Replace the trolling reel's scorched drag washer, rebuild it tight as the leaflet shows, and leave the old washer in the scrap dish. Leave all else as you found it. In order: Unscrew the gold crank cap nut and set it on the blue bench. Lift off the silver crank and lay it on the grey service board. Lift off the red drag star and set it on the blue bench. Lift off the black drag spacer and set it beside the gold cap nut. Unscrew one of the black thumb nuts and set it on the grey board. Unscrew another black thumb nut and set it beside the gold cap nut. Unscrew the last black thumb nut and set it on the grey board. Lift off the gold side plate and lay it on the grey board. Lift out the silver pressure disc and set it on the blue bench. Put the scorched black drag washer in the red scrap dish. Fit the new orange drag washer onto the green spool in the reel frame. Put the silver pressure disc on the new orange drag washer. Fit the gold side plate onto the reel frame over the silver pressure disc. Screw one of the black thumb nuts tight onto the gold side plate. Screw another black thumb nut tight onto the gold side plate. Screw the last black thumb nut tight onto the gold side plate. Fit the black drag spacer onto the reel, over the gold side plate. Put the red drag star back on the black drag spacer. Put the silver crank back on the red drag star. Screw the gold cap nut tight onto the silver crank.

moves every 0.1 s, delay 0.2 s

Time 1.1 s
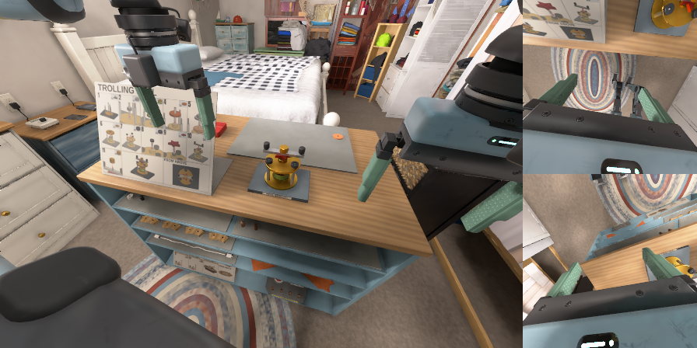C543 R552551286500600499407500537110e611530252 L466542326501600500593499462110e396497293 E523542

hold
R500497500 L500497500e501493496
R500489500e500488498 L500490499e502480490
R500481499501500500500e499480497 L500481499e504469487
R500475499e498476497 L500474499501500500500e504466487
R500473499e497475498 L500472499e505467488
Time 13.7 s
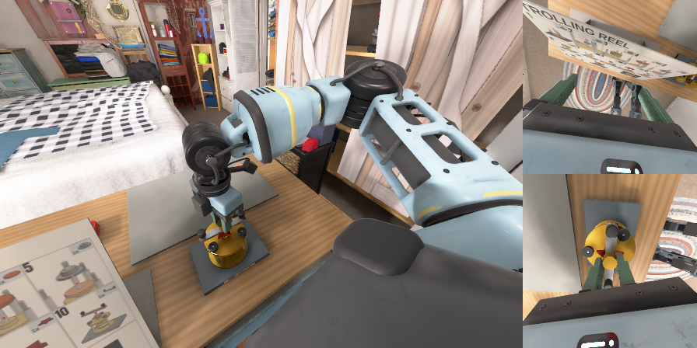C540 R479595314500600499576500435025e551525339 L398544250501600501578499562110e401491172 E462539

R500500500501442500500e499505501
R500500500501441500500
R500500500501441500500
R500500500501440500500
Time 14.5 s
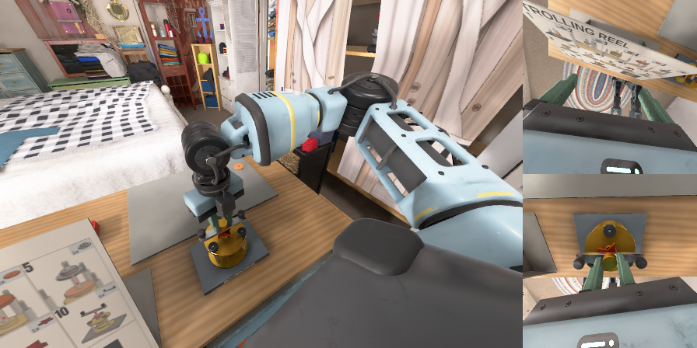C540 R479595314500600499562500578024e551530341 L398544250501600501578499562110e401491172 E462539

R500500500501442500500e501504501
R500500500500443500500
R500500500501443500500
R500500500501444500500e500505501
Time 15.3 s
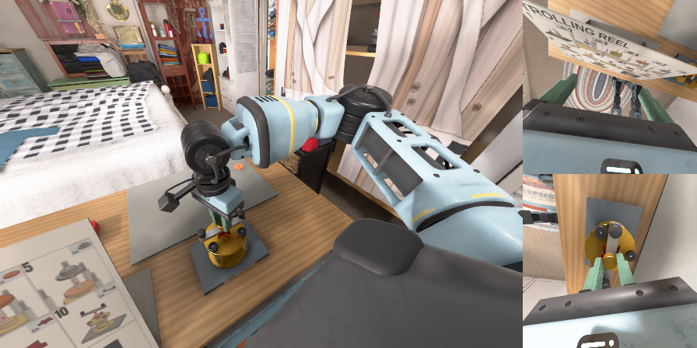C540 R479594314501600499412501548024e551535341 L398544250501600501578499562110e401491172 E462539

R500500499500444500500
R500500499500444500500e501504501
R500500500500443500500
R500500500500443500500e500501500
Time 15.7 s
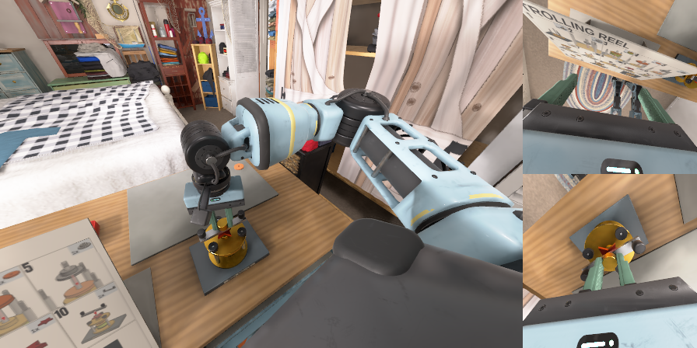C540 R479594314500600500406500466024e551537342 L398544250501600501578499562110e401491172 E462539

R500500500500444500500
R500500499501444500500
R500500499501452500500
R500500499500474500500
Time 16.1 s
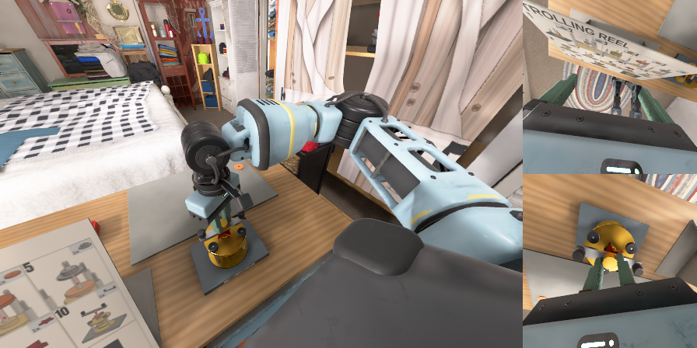C540 R479594314500600499455499411025e551538342 L398544250501600501578499562110e401491172 E462539

hold
hold
R501500500500524500514e502496500
R501500500500547500510
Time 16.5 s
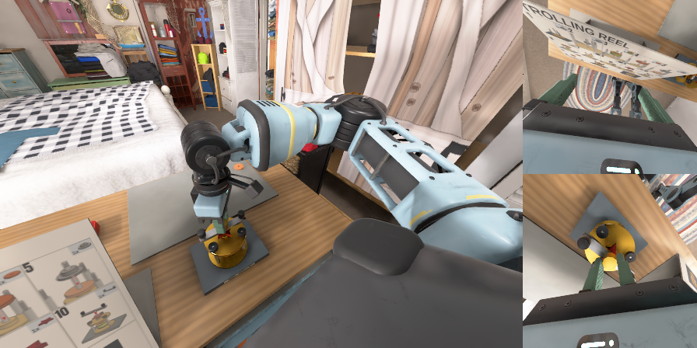C540 R479594314500600499497499400025e551540342 L398544250501600501578499562110e401491172 E462539

R500500500500556500500
R500499500500557500500e499494499
R500500500499557500500
R500500500499557501500
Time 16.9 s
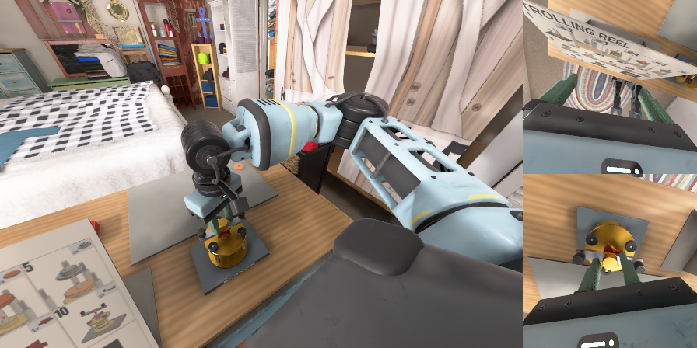C540 R479594314500600500436500423035e551539342 L398544250501600501578499562110e401491172 E462539

R500500500500557500500e502495500
R500500500500556500500
R500500500499556500500
R500500500499556500500e500494499
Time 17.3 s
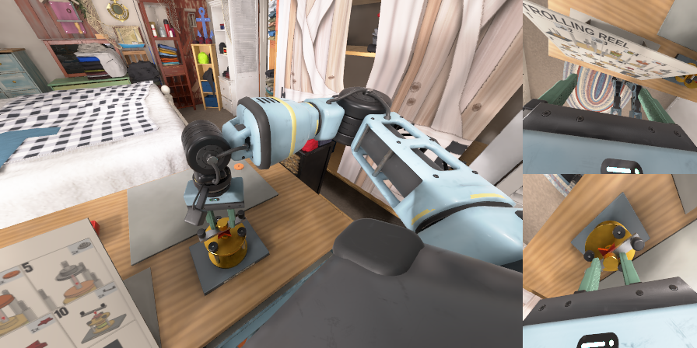C540 R479594314500600500400500498035e551536342 L398544250501600501578499562110e401491172 E462539

R500500500500556500500
R500500500500557500500
R500500500499557500500e501496500
R500500501500556500500
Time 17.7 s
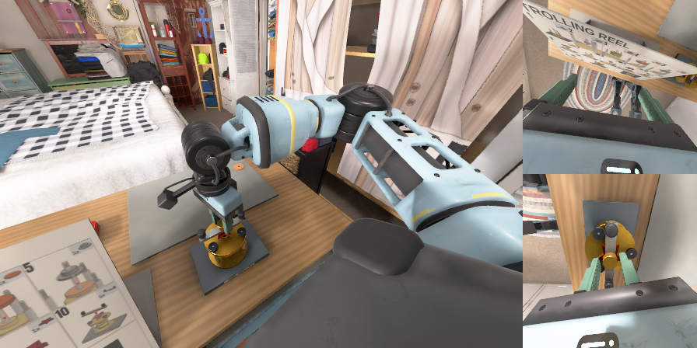C540 R479595314500600500433500574035e551534341 L398544250501600501578499562110e401491172 E462539

R500500500500556500500
R500500500500558500500e501494499
R500500500499559500500
R500500500499559500500e500491498
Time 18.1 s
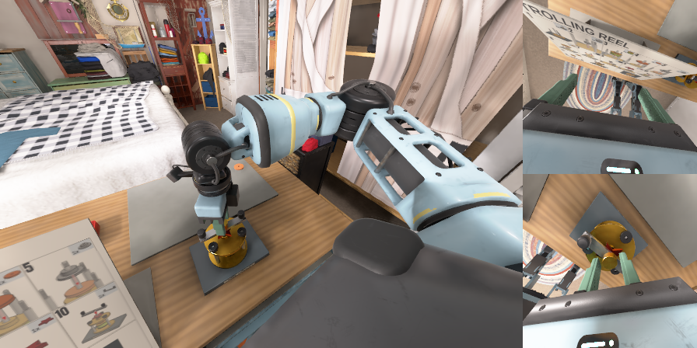C540 R479594314500600500501500600035e551533341 L398544250501600501578499562110e401491172 E462539

R500500500500559500500
R500499500500559500500
R500500500500559500500
R500500500499560500500e499493498
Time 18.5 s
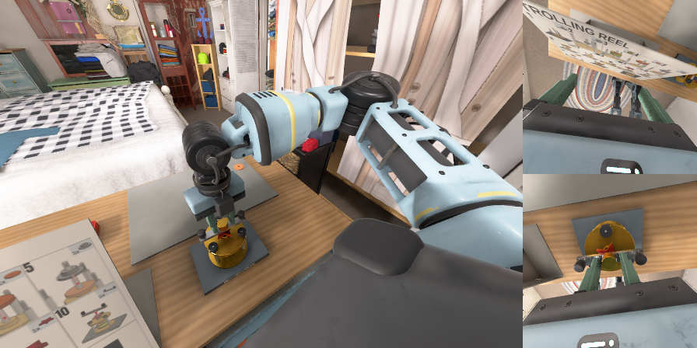C540 R479595314500600500585500553035e551530340 L398544250501600501578499562110e401491172 E462539

R500500500499550500500
R500500500500527500500
R500500500500508500486
hold
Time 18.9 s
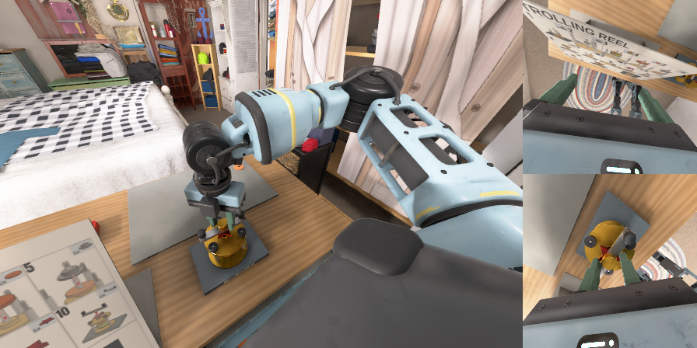C540 R479595314500600499597500477035e551527340 L398544250501600501578499562110e401491172 E462539

hold
R500500500500499500492
hold
hold
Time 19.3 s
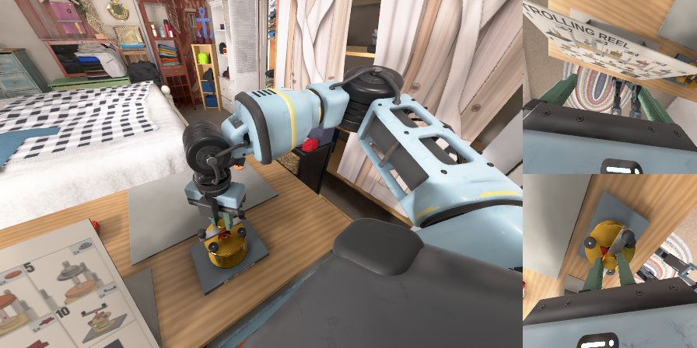C540 R479595314500600499597500475025e551527340 L398545250501600501578499562110e401491172 E462539

R501500500500491500500
R501500500501468500500
R501500500501449500500e500505501
R501500500501441500500
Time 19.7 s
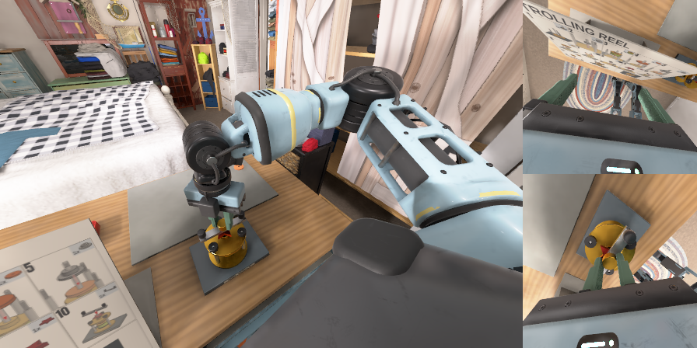C540 R479595314500600499599500487025e551528340 L398545250501600501578499562110e401491172 E462539

R501500500500441500500
R501500500500441500500e501504501
R501500500501441500500
R501500500501440500500
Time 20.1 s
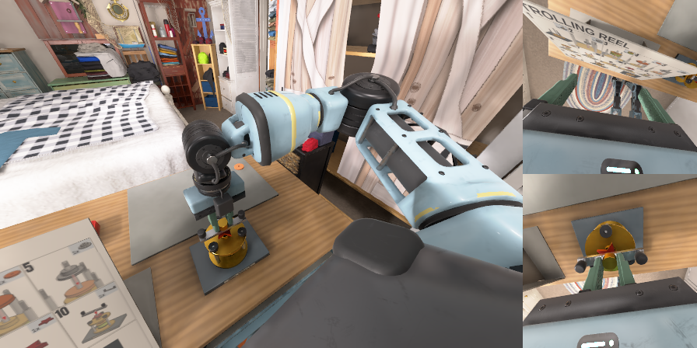C540 R479594314500600499574501567025e551530341 L398544250501600501578499562110e401491172 E462539

R501500500501441500500
R501500500501443499500e500505502
R501500500501443499500
R501500500501443500500e500501501
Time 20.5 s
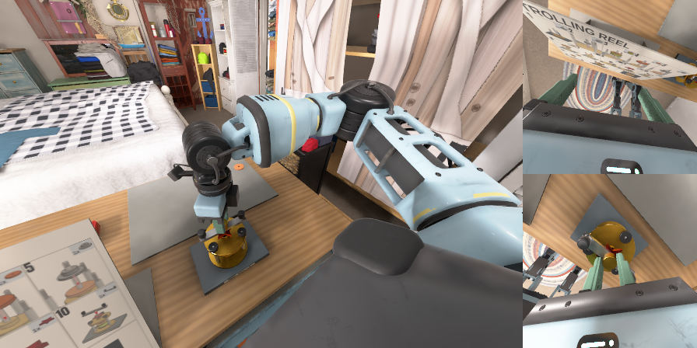C540 R479594314499600499494501600025e552533341 L398545250501600501578499562110e401491172 E462539

R501500500500444500500
R501500500501443500500
R501500500501444500500
R501500500501444500500e499502500
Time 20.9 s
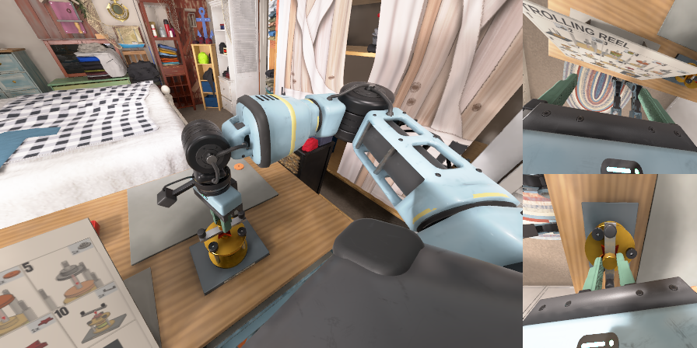C540 R479594314500600499427500569025e551534341 L398544250501600501578499562110e401491172 E462539

R501500500501444500500
R501500500501444500500
R501500500500443500500
R501500500500443500500e499504500
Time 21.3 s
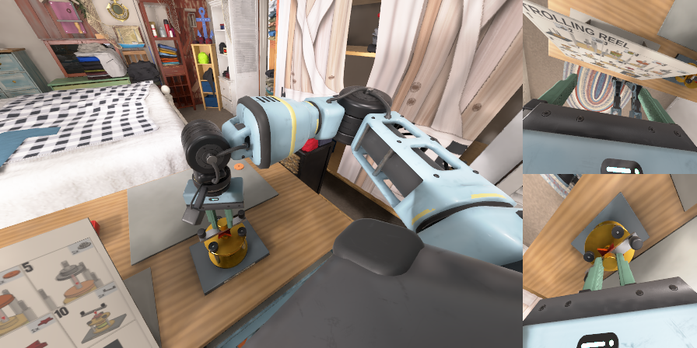C540 R479594314500600500402500480025e551536342 L398544250501600501578499562110e401491172 E462539

R501500500501443500500
R500500500501444500500e499501500
R500500500500444500500
R500500500500458500500
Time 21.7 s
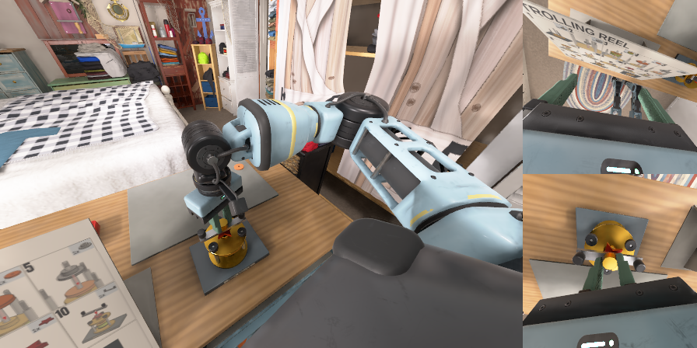C540 R479594314500600500442499419025e551539342 L398544250501600501578499562110e401491172 E462539

R500500500500481500500
hold
hold
R501500500500524500515
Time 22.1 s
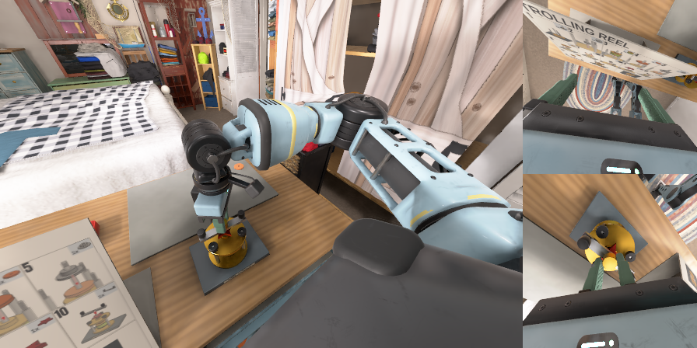C540 R479594314500600499497499400025e551539342 L398544250501600501578499562110e401491172 E462539

R501500500500547500509e499496499
R500500500500556499500
R500500500499557500500e500493499
R500500500499556500500
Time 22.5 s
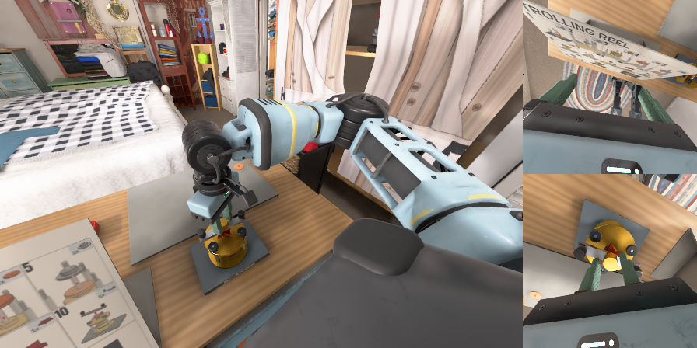C540 R479594314500600500454500411034e551539342 L398544250501600501578499562110e401491172 E462539

R500499500500556500500
R500500500500556500500
R500500500500557500500e502495500
R500500500499557500500
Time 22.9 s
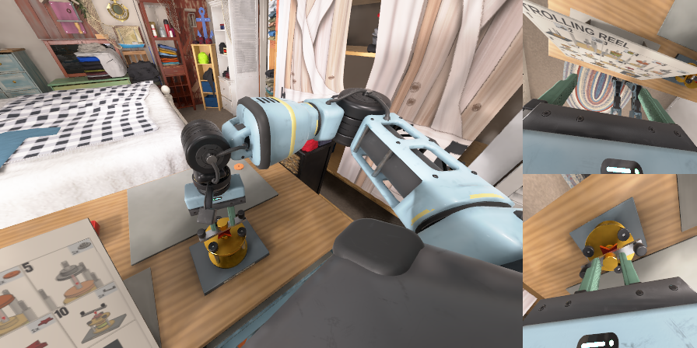C540 R479594314500600500406500466034e551537342 L398544250501600501578499562110e401491172 E462539

R500500500499556500500
R500500500500556500500e500493499
R500500500500556500500
R500500500500556500500
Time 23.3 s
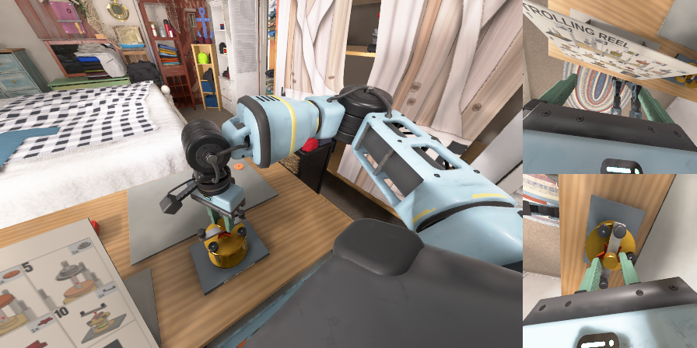C540 R479594314500600499419501558034e551535342 L398544250501600501578499562110e401491172 E462539

R500501500499557500500e501496500
R500500500500557500500
R500499500500558500500
R500500500500559500500e499493498
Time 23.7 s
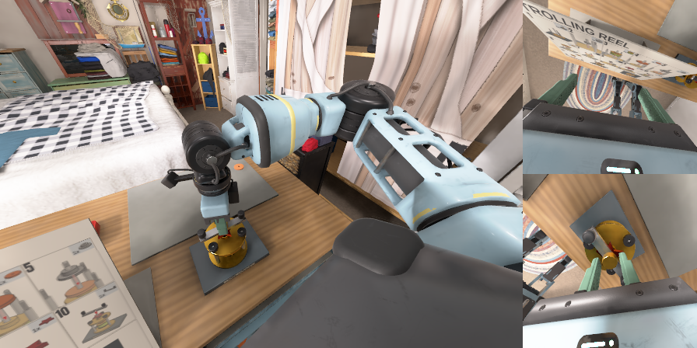C540 R479594314500600499491501600034e551533341 L398544250501600501578499562110e401491172 E462539

R500500500500559500500
R500500500500559500500
R500499500499560500500e500491498
R500500500499559500500
